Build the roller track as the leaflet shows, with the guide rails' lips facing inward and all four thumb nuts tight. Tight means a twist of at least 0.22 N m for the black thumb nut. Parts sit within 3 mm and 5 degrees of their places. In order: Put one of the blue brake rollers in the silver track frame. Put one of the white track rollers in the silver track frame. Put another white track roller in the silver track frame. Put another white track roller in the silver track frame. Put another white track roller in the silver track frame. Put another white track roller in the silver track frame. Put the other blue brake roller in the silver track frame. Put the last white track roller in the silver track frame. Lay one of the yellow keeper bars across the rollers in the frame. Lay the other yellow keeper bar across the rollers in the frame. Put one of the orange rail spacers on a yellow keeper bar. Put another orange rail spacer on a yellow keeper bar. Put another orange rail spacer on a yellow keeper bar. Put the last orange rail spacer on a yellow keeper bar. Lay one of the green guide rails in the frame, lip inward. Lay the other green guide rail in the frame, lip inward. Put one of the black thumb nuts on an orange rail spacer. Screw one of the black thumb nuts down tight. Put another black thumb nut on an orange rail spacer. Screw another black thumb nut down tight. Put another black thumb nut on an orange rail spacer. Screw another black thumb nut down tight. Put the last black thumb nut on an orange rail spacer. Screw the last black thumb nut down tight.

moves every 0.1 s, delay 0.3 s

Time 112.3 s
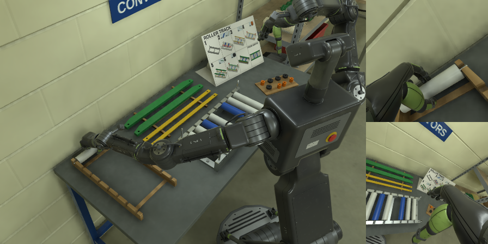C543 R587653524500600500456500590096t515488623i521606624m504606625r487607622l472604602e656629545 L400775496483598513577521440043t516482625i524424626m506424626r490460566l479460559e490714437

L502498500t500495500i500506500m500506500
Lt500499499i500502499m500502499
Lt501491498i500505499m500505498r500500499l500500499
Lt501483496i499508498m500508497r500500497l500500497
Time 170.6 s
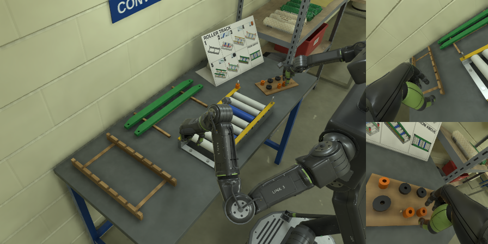C543 R651776628500600500497500600019t515523624i515570625m506543574r490540566l479539559e712690572 L514716455500600500588500452017t515476625i515431626m506457574r490460566l479461560e549711382

hold
Rt500505500i499495500
hold
Rt500505500i500495500
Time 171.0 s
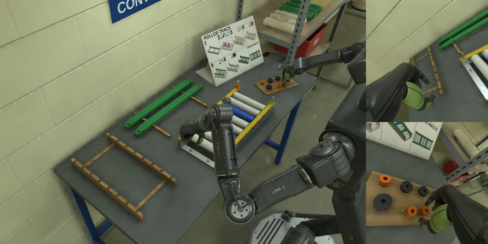C543 R651776628500600500497500600019t515523624i515570625m506543574r490540566l479539559e711690572 L514716455500600500588500452017t515476625i515431626m506457574r490460566l479461560e549711382

Rt500504500i501494500
Rt500504500i501494500
Rt500504500i500494500
Rt500502499i500496499
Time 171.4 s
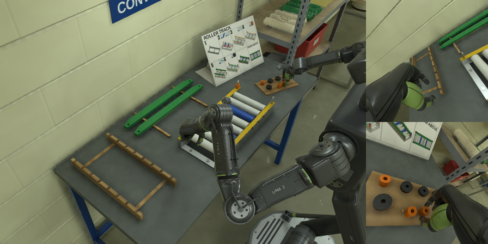C543 R651776628500600500497500600009t515529624i515563626m506543574r490540566l479539559e711690572 L514716455500600500588500452017t515476625i515431626m506457574r490460566l479461560e549711382

Rt501510497i502489496m500500498r500500498l500500499
Rt502517494i503483493m500500497r500500497l500500497
Rt502520494i503481493m500500497r500500497
Rm500500497r500500497l501500497
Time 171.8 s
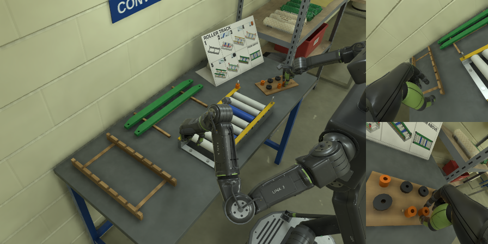C543 R651776628500600500497500600008t515530624i516561626m506543574r490540565l479539559e711690572 L514716455500600500588500452017t515476625i515431626m506457574r490460566l479461560e549711382

Rt502520494m500500497r500500497
Rm500500497r500500497l501501498
Rm500500497r500500497l500500498
R500493499
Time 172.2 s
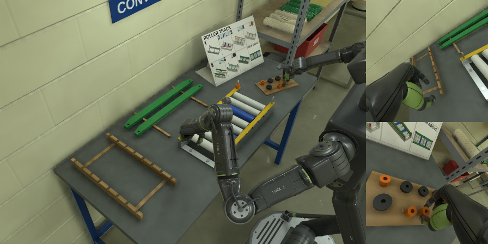C543 R651776628500600500497500600006t515531624i515560625m506544570r490540561l479539555e711690572 L514716455500600500588500452017t515476625i515431626m506457574r490460566l479461560e549711382

R500482499m500500497r500501498l500500498
R497472493
R491466482m500500497r499501498
R485467471
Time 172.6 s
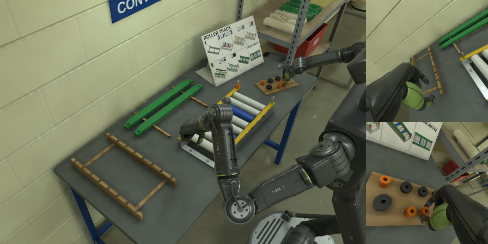C543 R651773628500600500497500600006t515531624i515561625m506544567r491540558l479540553e713689571 L514716456500600500588500452017t515476625i515431626m506457574r490460566l479461560e549711382

R480470461i504481492m500501498r500501499l500501499
R476474455e495493503
R474477454e488491505 Le500498500
R473479453r499501499l500501499
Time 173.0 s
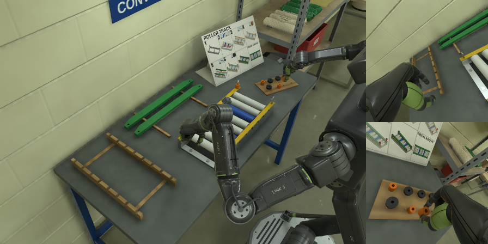C543 R644759614500600501497499600006t515531624i517560625m506545563r490542557l479541551e716687570 L514716455500600500588500452017t515476625i515431626m506457574r490460566l479461560e549711382

R474479452
R474478451
R474480451
R473483452e463490508
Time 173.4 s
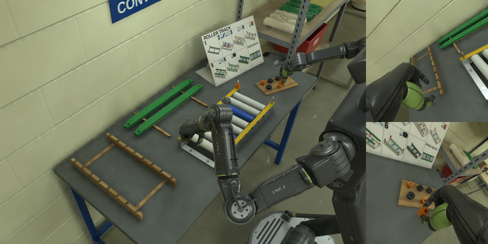C543 R633749594500600501497499600007t514531624i518560625m506545563r490542556l478542551e710684572 L514716455500600500588500452017t515476625i515431626m506457574r490460566l479461560e549710382

R473486454t504519494r500501500e458490506
R478493461e462493504
R487504475
R495508488
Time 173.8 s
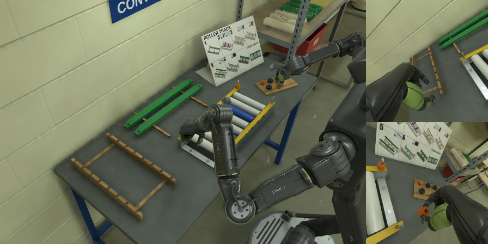C543 R622743574500600501497499600007t514531624i518560625m506545563r490543556l478542550e695680575 L514716455500600500588500452017t515476625i515431626m506457574r490460566l479461560e549710382

Rt504520493i500482493
hold
R501499500
hold
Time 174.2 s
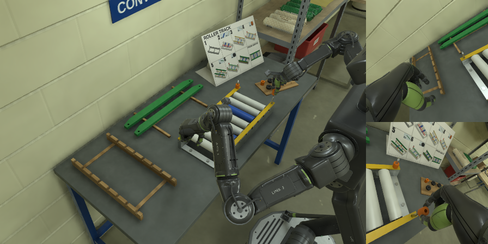C543 R619745569500600500497500600007t515531624i517560625m506545563r490543556l478542550e688680575 L513716455500600500588500452017t515476625i515431626m506457574r490460566l479461560e549711382

R501502499
R501505500
R502507500
R502506500
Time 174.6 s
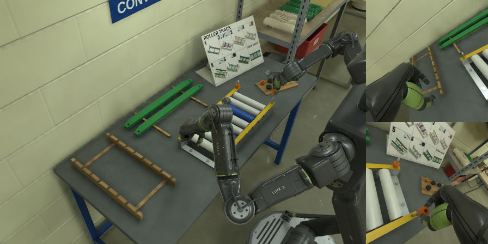C543 R619746569500600500497500600007t517531624i515561625m507545563r490543556l478542550e688680575 L513716455500600500588500452017t515476625i515431626m506457574r490460566l479461560e549710382

R501505500
R501505500
R501505500
Rt501519494
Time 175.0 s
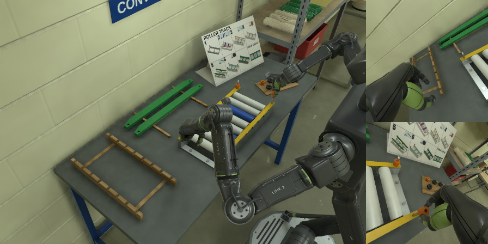C543 R619749569500600500497500600007t517531624i515561625m507545563r490543556l478542550e688682575 L514716455500600500588500452017t515476625i515431626m506457574r490460566l479461560e549711382

hold
hold
R500507499
R500516499
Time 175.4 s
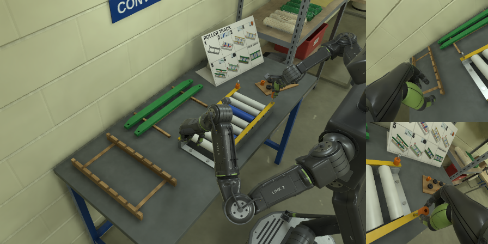C543 R619750570500600500497500600007t517531624i515561625m507545563r490543556l478542550e687682575 L514716455500600500588500452017t515476625i515431626m506457574r490460566l479461560e549711382

R500520499
R500519499
R500517499
R501514499
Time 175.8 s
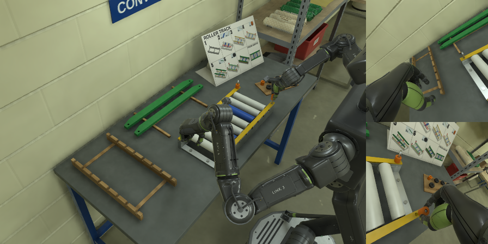C543 R619757570500600500497500600007t516531624i515561625m507545563r490543556l478542550e686685575 L514716455500600500588500452017t515476625i515431626m506457574r490460566l479461560e549711382

R501508499
hold
hold
Rt501510497i502490497
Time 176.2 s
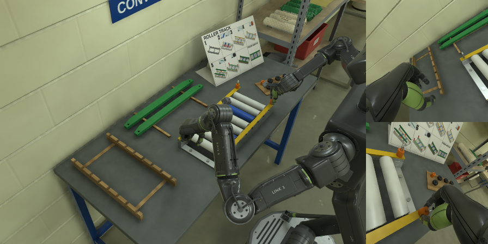C543 R619762569500600500497500600007t516531624i515561625m507545563r490543556l478542550e685688575 L514716455500600500588500452017t515476625i515431626m506457574r490460566l479461560e549711382

Rt500499500i500499500
Rt500498500i500502500
Rt500496500i500504500
Rt500493500i500508500m500500502r500499502l500499501
Ri500508500m500498507r501497504l501498505
Ri500504500m500499507r500499505l500499504
Rt500499500m500499511r500499503l501498504
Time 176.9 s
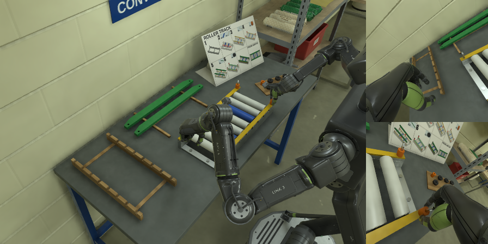C543 R619762569500600500497500600014t515526624i515566626m506545563r490543556l478542551e685688575 L514716455500600500588500452017t515476625i515431626m506457574r490460566l479461560e549711382

R500494500m500500509r500500502l501499504
R500483500m500500508r500500502l501499504
R501471500m499502506r500500502
R502463499m499501503r500500502
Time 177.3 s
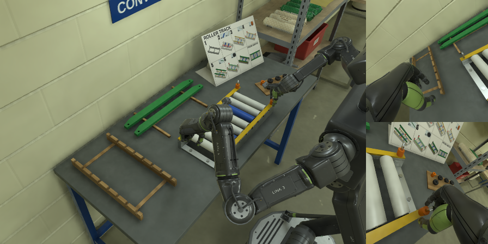C543 R619762569500600500497500600019t515523624i515570626m506543572r490541561l478539556e685688575 L514716455500600500588500452017t515476625i515431626m506457574r490460566l479461560e549711382

R507465509500497500500m500500497r500500502l500500501
R514477526500491500500m500500496r500500502
R520490541500485500500e550496493
R523501549500481500500m500500498r500499501
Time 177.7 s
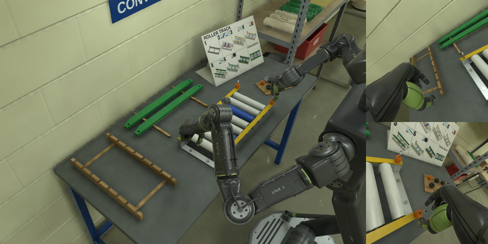C543 R619749570500600500496500600019t515523624i516570626m506544579r490541564l479539559e690682575 L513716455500600500588500452017t515476625i515431626m506457574r490460566l479461560e549710382

R524508552500479500500r500499501
R525512553500479500500
R525514552500479501500
R524517550501479501500
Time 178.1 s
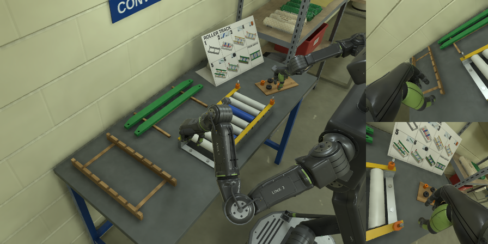C543 R627746588500600500474500596019t515523624i516570626m506544575r490540565l479539559e711683572 L514716455500600500588500452017t515476625i515431626m506457574r490460566l479461560e549710382

R523521548501481501500
R522526544500483500500
R516528533501487501500
R509529519
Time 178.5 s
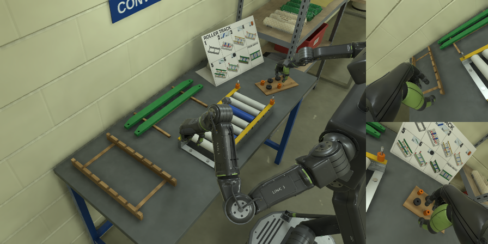C543 R638755613500600499443501582019t515523624i516570626m506544574r490540566l479539559e722686567 L514716455500600500588500452017t515476625i515431626m506457574r490460566l479461560e549711382

R504523507e491502505
R501510500e494498504
Re497498502
hold
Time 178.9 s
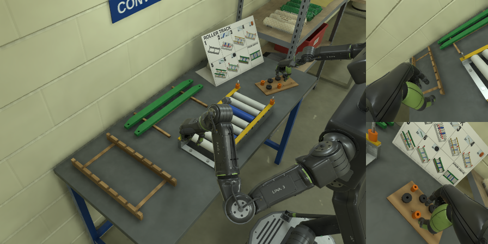C543 R643767623500600500434500575019t515523624i516570626m506544574r490540566l479539559e719688569 L514716456500600500588500452017t515476625i515431626m506457574r490460566l479461560e549710382

hold
R500509499500500499500
R500519499
R500521499
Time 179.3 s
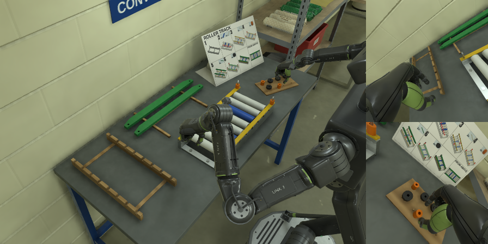C543 R643767623499600500434500575019t515523624i516570626m506544574r490540566l479539559e719687569 L514716455500600500588500452017t515476625i515431626m506457574r490460566l479461560e549710382

R500518499
R501510499
R501502499
hold
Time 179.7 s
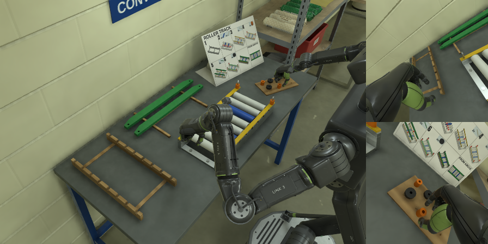C543 R642775623500600500434500575019t515523624i516570626m506544574r490540566l479539559e715689570 L514716456500600500588500452017t515476625i515431626m506457574r490460566l479461560e549711382

hold
Rt500505500i500495500
hold
R500499499i500495500
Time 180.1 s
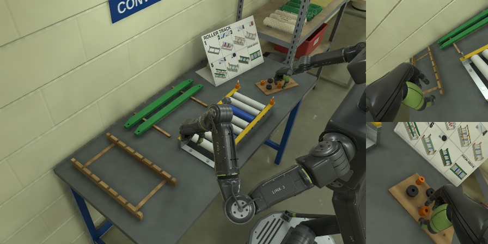C543 R642777623500600500434500575019t515523624i516570626m506544574r490540566l479539559e715689570 L514716455500600500588500452017t515476625i515431626m506457574r490460566l479461560e549710382

Rt500504500i500494500
Rt500504500i500495500
Ri500494500
Rt500504499i501494498
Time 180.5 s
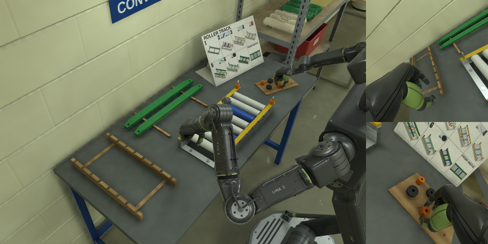C543 R642777623500600500434500575011t515528624i516564626m506544574r490540566l479539559e715689571 L514716455500600500588500452017t515476625i515431626m506457574r490460566l479461560e549710382

Rt501511496i502487495m500500497r500501498l500501498
Rt501519494i503482493r500500497l501500497
Rt502520493i503482493m500500497r500500497l501500497
Rt501520494i503482493m500500497r500500497l501501497
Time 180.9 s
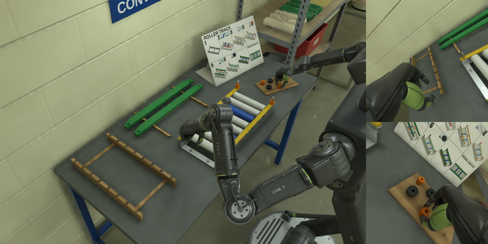C543 R642777623500600500434500575008t516529624i516560625m506544573r490540565l479539558e715689571 L514716455500600500588500452017t515476625i515431626m506457574r490460566l479461560e549710382

Rm500500497r500500497l501500498
Rm500500497r500500497l500500498
Rm500500497r500500497l500500498
R500496499
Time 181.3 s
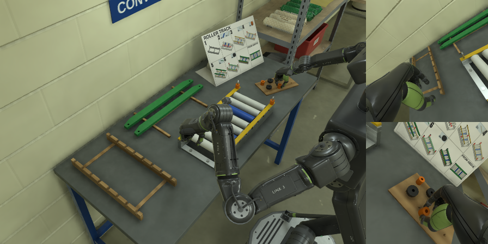C543 R642777623500600500434500575007t515530624i517560625m506544569r490540561l479539555e715689571 L514716455500600500588500452017t515476625i515431626m506457574r490460566l479461560e549710382

R500486499t502519494m500500497r500501498l500501498
R498475497
R489470487500498500500m500500497r499501498
R478470476500496500500
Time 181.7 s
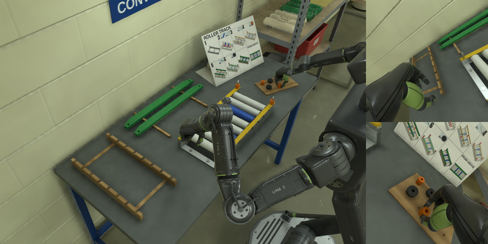C543 R642774623500600500434500575007t515530624i517560625m506544566r491540558l479540553e716689570 L514716456500600500588500452017t515476625i515431626m506457574r490460566l479461560e549711382

R467477466500494500500m500501498r500501499l500501499
R460483461500493500500
R457486457500493500500
R457488457500493500500r499501499e475493508
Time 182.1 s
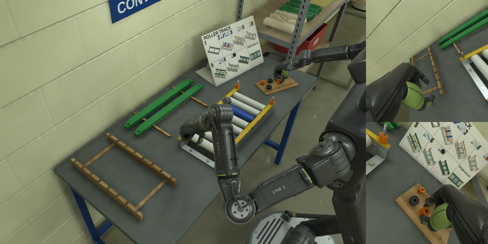C543 R632762612500600500429500570007t516530624i517560625m506545563r490542557l478541551e717687570 L514716455500600500588500452017t515476625i515431626m506457574r490460566l479461560e549710382

R457490457500493500500
R457490457499492500500
R458491457499492500500
R459490458500493500500
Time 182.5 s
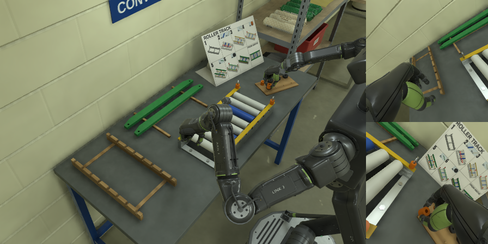C543 R615758596500600501423500563008t516530624i517560625m506545562r490542556l478541551e707685573 L514716455500600500588500452017t515476625i515431626m506457574r490460566l479461560e549710382

R458490457500493500500
R458490458500493501500e456494502
R458490458500493501500e453491499
R459489458500493500500e452494496
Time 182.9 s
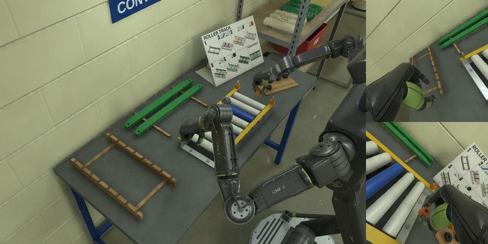C543 R597754577500600500416500555008t516530624i517560625m506545562r490542556l478542551e691684575 L514716455500600500588500452017t515476625i515431626m506457574r490460566l479461560e549710382

R459490458500492500500e452498493
R458489457500492501500e453496490
R459490458500493501500
R458489458500493500500
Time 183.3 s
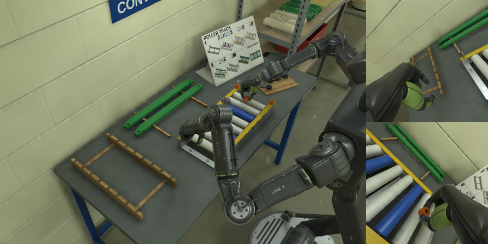C543 R579751559500600500411500545008t516530624i517560625m506545562r490542556l478542551e670681574 L513716455500600500588500452017t515476625i515431626m506457574r490460566l479461560e549710382

R458490458500493500500
R459490458500493501500
R459490458500493501500
R458489458500493501500t503519493r500501500
